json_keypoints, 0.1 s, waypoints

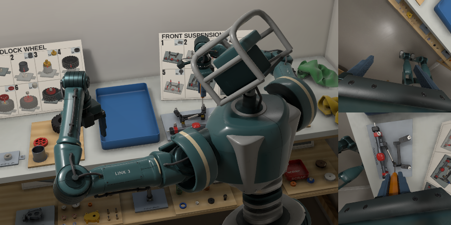R 486 -224 157, 0 0 -100, 94 -35 0, 20. L 340 372 308, 0 0 -100, 0 -100 0, 110. Base. Camera -733 849 1213, 65 -49 -58, -61 -79 -3
{"right": {"points": [486.1, -224.1, 277.4, 467.4, -216.9, 157.4, 505.0, -231.2, 157.4]}, "left": {"points": [339.7, 371.7, 428.0, 339.8, 306.6, 308.0, 339.6, 436.6, 307.9]}, "base": [0.0, 0.0, 0.000]}

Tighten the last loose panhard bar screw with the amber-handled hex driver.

{"right": {"points": [484.6, -223.9, 281.0, 467.9, -229.4, 161.0, 501.6, -218.3, 161.0]}, "left": {"points": [338.7, 371.2, 427.8, 338.9, 306.1, 307.9, 338.6, 436.1, 307.8]}, "base": [0.2, 0.4, 0.001]}
